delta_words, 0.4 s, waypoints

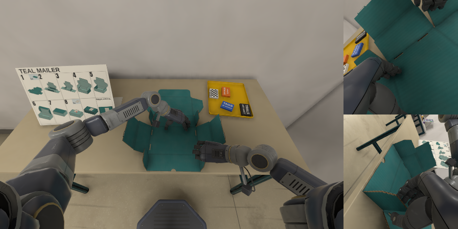R 134 580 231, -11 89 44, -99 -13 2, 25, tips 15 26 124, 21 67 126, 4 67 126, -12 67 122, -28 69 109. L 24 625 394, 0 100 1, -100 0 1, 95, tips 15 8 124, 21 -100 126, 4 -102 125, -12 -103 122, -28 -102 104. Base. Head 0 52. Camera 1491, 0 79 61, 100 0 0

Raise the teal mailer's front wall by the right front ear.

R left 7 up 2 away 2 tipright 6 close 16t500507500i500489500m500490499r500491500l501492500 L left 1 down 7 tipaway 0 open 1t500500500i500498499m500500500r500500500 B500500500
